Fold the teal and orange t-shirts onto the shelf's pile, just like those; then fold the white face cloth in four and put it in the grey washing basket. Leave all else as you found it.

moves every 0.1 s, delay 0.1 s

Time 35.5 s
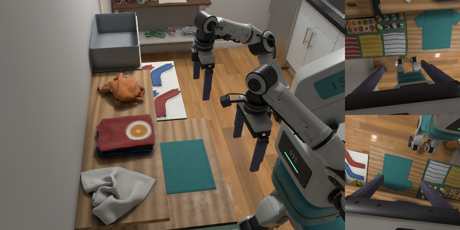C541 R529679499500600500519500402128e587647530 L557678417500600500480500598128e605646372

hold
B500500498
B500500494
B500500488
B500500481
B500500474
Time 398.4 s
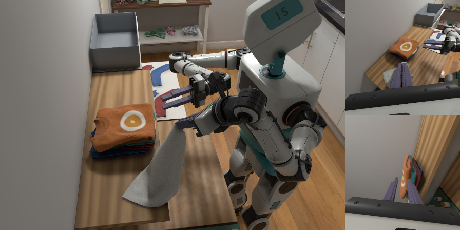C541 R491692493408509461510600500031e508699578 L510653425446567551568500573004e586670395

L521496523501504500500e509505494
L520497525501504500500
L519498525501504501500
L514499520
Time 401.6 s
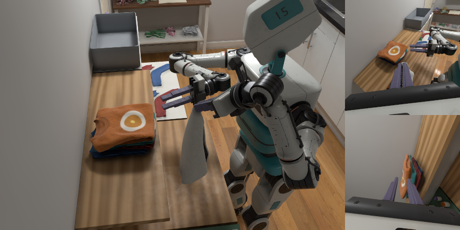C541 R491692493408509461510599500031e508699578 L520652438448565555572499569004e589673392

hold
hold
hold
hold
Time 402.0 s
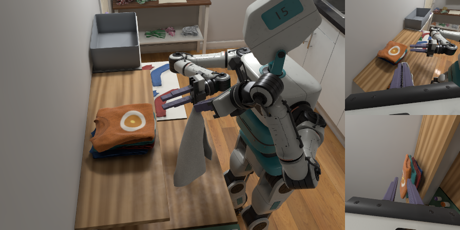C541 R491692493408509461510599500031e508699578 L520652438448565555572499569004e589673392

hold
hold
hold
hold
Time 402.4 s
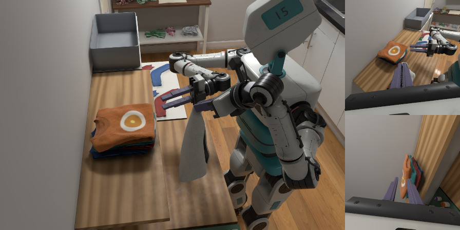C541 R491692493408509461510599500031e508699578 L520652438448565555572499569004e589673392

hold
hold
hold
hold
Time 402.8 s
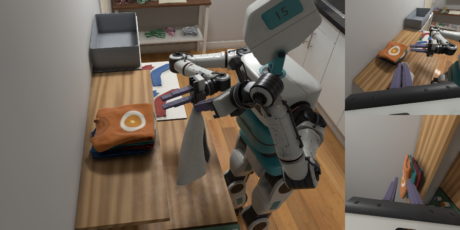C541 R491692493408509461510599500031e508699578 L520652438448565555572499569004e589673392

hold
hold
hold
hold
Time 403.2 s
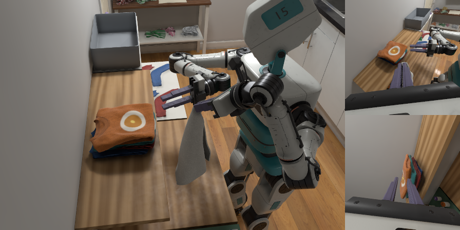C541 R491692493408509461510599500031e508699578 L520652438448565555572499569004e589673392

hold
hold
hold
hold
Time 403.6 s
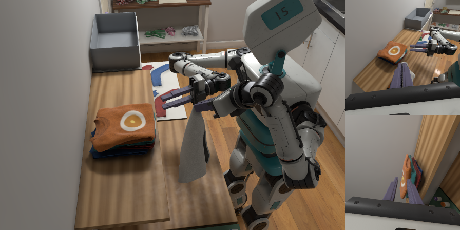C541 R491692493408509461510599500031e508699578 L520652438448565555572499569004e589673392

hold
hold
hold
hold
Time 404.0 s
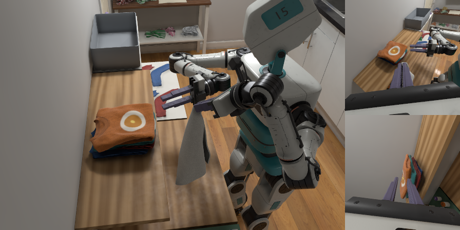C541 R491692493408509461510599500031e508699578 L520652438448565555572499569004e589673392

hold
hold
hold
hold
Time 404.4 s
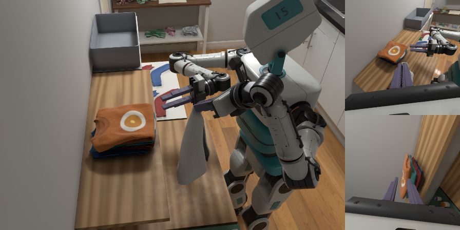C541 R491692493408509461510599500031e508699578 L520652438448565555572499569004e589673392

hold
hold
hold
hold
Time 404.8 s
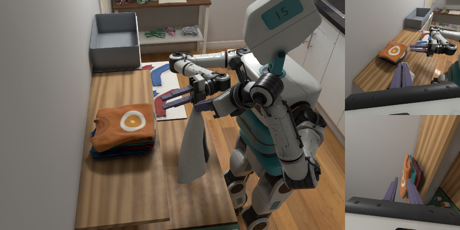C541 R491692493408509461510599500031e508699578 L520652438448565555572499569004e589673392

hold
hold
hold
hold
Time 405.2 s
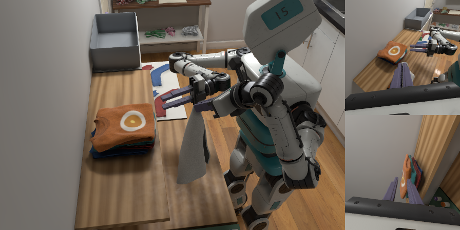C541 R491692493408509461510599500031e508699578 L520652438448565555572499569004e589673392

hold
hold
hold
hold
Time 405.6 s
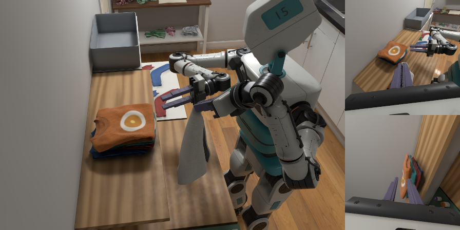C541 R491692493408509461510599500031e508699578 L520652438448565555572499569004e589673392

hold
hold
hold
hold
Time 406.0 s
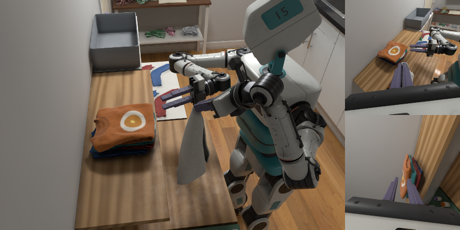C541 R491692493408509461510599500031e508699578 L520652438448565555572499569004e589673392

hold
hold
hold
hold
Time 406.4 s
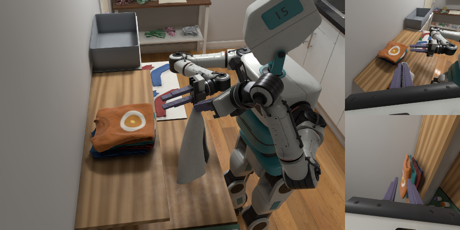C541 R491692493408509461510599500031e508699578 L520652438448565555572499569004e589673392

hold
hold
hold
hold
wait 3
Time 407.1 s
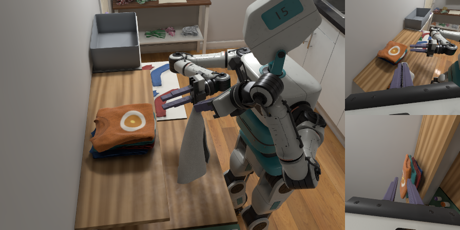C541 R491692493408509461510599500031e508699578 L520652438448565555572499569004e589673392

hold
hold
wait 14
B492500494
B478500484
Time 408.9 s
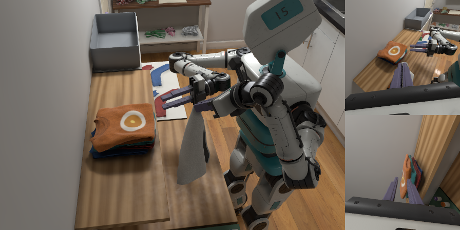C541 R491693494408509462510599500031e510699579 L520652439448565555573499569004e590673393

B463501473
B452502466
R502499502 L502499502 B448502463
B450501464
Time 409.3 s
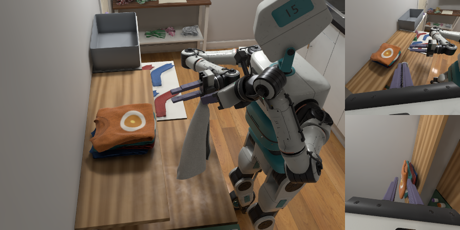C541 R506692509405509470510600499031e535699595 L530652452453565559578499562004e596673401

B458501469
R499500499 B471501478
B487500490
L497501497
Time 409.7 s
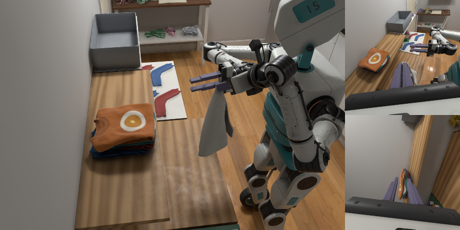C541 R522692523403509478509600498031e554699604 L541652464458565563583500556004e601673407

R496502499
hold
hold
hold
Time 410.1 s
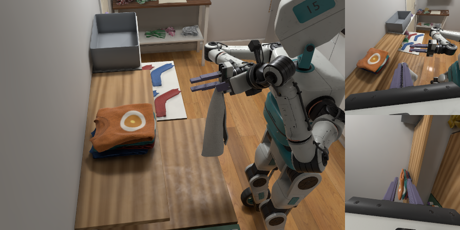C541 R520692523403509478510599498031e553699604 L540652464458565563583499556004e601673407

hold
hold
hold
hold
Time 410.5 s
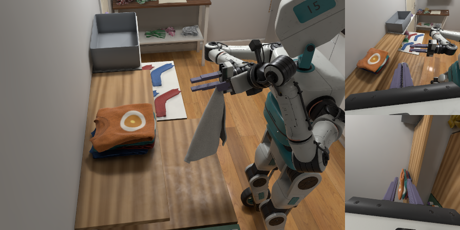C541 R520692523403509478510599498031e553699604 L540652464458565563583499556004e601673407

hold
hold
hold
hold
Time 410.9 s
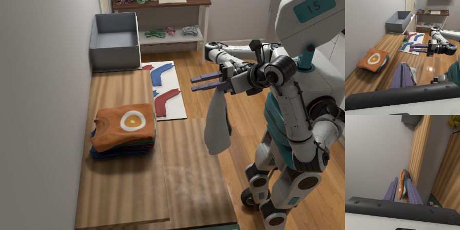C541 R521692523403509478510599498031e553699604 L540652464458565563583499556004e601673407

hold
hold
hold
hold
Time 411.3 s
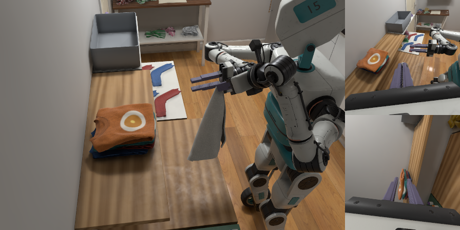C541 R521692523403509478510599498031e553699604 L540652464458565563583499556004e601673407

hold
hold
hold
hold
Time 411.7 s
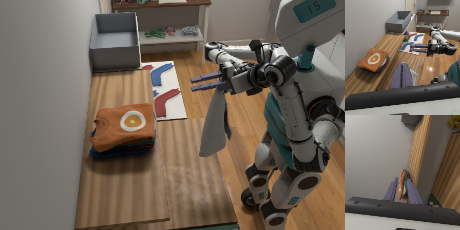C541 R521692523403509478510599498031e553699604 L540652464458565563583499556004e601673407

hold
hold
hold
hold
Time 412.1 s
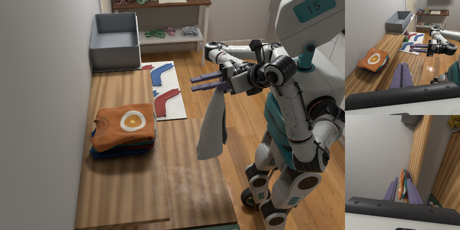C541 R521692523403509478510599498031e553699604 L540652464458565563583499556004e601673407

hold
hold
hold
hold
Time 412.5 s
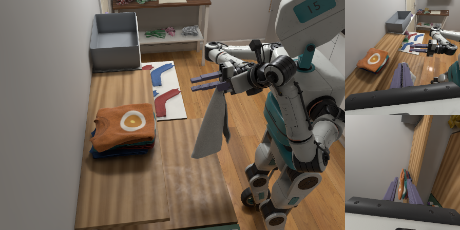C541 R521692523403509478510599498031e553699604 L540652464458565563583499556004e601673407

hold
hold
hold
hold
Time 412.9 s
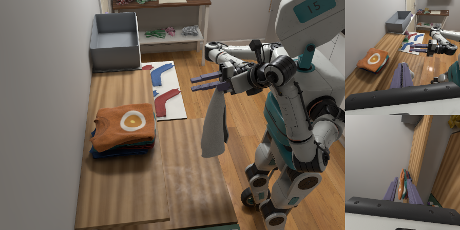C541 R521692523403509478510599498031e553699604 L540652464458565563583499556004e601673407

hold
hold
hold
hold
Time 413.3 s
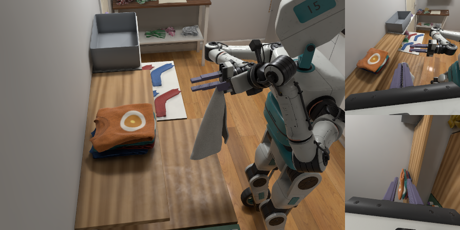C541 R521692523403509478510599498031e553699604 L540652464458565563583499556004e601673407

hold
hold
hold
hold
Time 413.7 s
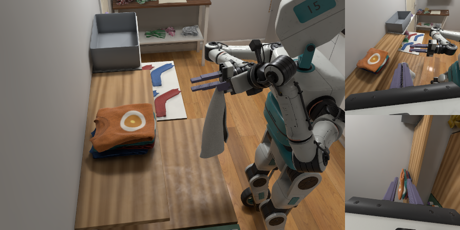C541 R521692523403509478510599498031e553699604 L540652464458565563583499556004e601673407

hold
hold
hold
hold
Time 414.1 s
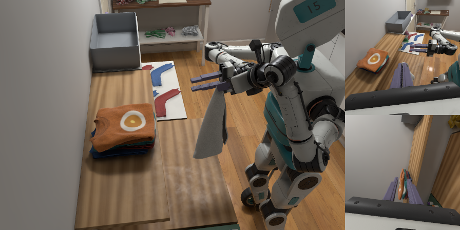C541 R521692523403509478510599498031e553699604 L540652464458565563583499556004e601673407

hold
hold
hold
hold
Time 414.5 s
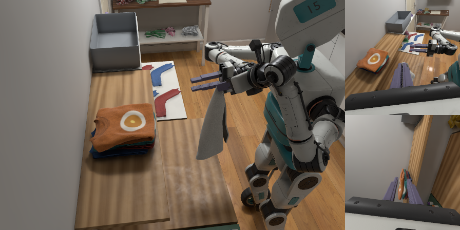C541 R521692523403509478510599498031e553699604 L540652464458565563583499556004e601673407

hold
hold
R499504501498500499500 L498501500
R499508503496499498500 L497502500500499500500
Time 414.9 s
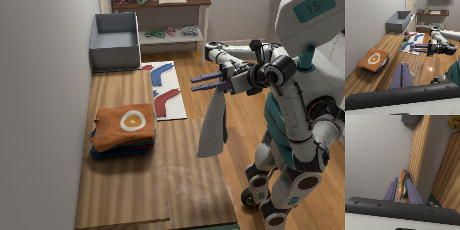C541 R521693523403509478510599498031e553700604 L540652464458565563583499556004e601673407

R498514505494499497500 L494504500500498500500
R497519507491499497500 L493506501500497500500
R496523507490498496500 L492507502500497500500
R496525507489498495500 L491508503500497500500
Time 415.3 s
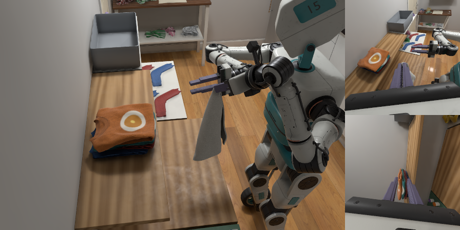C541 R519701525404511474516598485031e556707611 L537654464456565561581499559004e600674407

R497524507489498495500 L490509504500496500500
R498523507489498495500 L490510504500496500500
R498523505489498495500e513513520 L491509505500496500500
R498523504489498495500 L492509505500496500500
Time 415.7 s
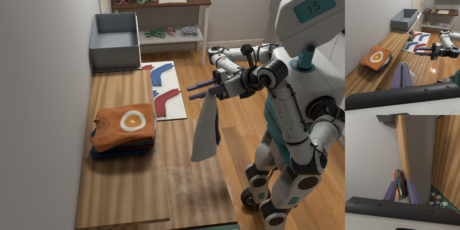C541 R518710528406513470523593470031e562715621 L533658466453565559577499563004e600677406

R498522504489498495500 L491509506500497500500
R498521504489498495500 L491509507500497500500
R499521504489499495500 L491510508500496500500
R500521503489498495500 L492511507500496500500
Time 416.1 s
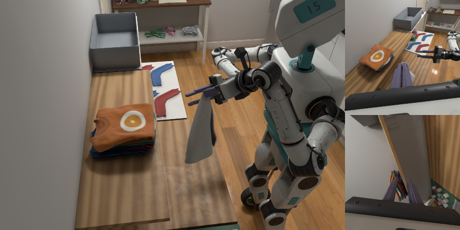C541 R517720529408515465530584456031e569721628 L529662469450566556574499567004e599679407

R500520502489498495500 L492511507500496500500
R500520501489498495505 L493511508500496500500
R501520500488498495500e513507510 L493511508500496500500
R503519500488498495500e513506510 L493511508500495500500
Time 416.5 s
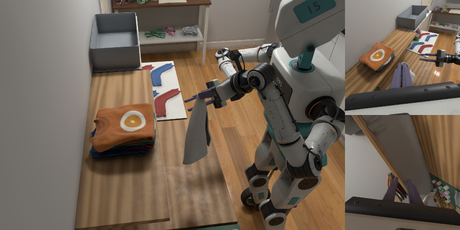C541 R517729530410515460538573443031e575725633 L526667472446566553570499572004e598681407

R504517499488498495500e513507509 L492511510500495500500
R505516500488498495500 L492511511500495500500
R507517500488498495500 L492511511500495500500
R508517500488498495500 L492512512500495500500
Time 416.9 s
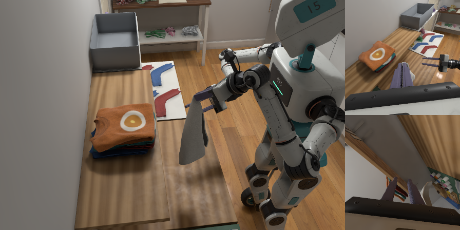C541 R520737530412514454544558431036e582729637 L522672477443566548564499577004e597682408

R510517499488498494500 L492513514500495500500
R511516498488498494500 L491513514500495500500
R513515499488498495500 L492514515500495500500
R514515499488498495500 L493514516500495500500
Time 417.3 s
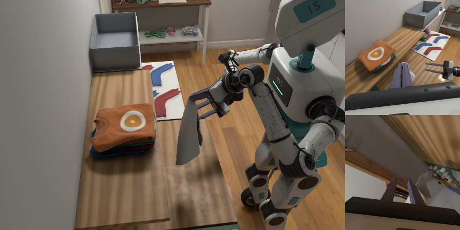C541 R524744529415512449551540423036e588733639 L518678483439566544558499581004e594684410

R515514498488498495500 L493514518500495500500
R515514498488498495500e512506504 L493514519500495500500e492498508
R516514498488498495500 L493515519499495500500
R517513496488498495500 L493514520500495500500
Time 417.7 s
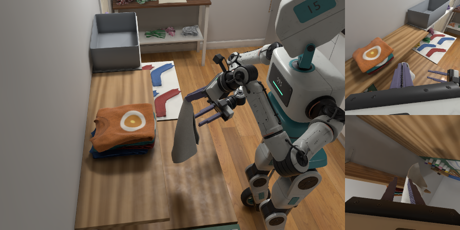C541 R531750528417508445555521419036e594737641 L515685491436567539552499586004e590683414

R517512496488498495500 L494514519500495500500
R516511496489498495500 L495513516500496500500
R512508497492498496500 L497510512500497500500
R507505498495499498500 L498507508500498500500
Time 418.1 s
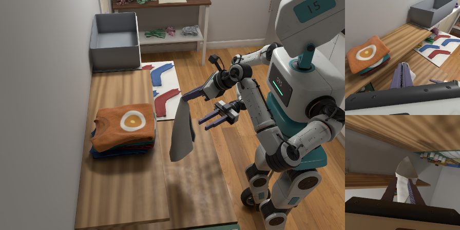C541 R538755527419505442559502419036e600740641 L513691499434567534546500589004e586684419

R504502500 L499504504
hold
R500500500
hold
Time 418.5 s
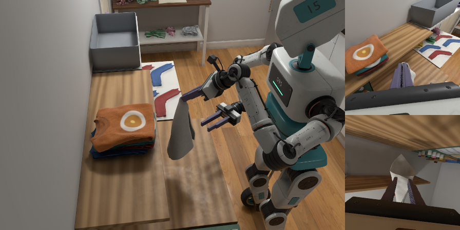C541 R540756526419504441559499419036e601741641 L512692501434567534545500589004e585685419

hold
hold
R499499500 L499500500
hold
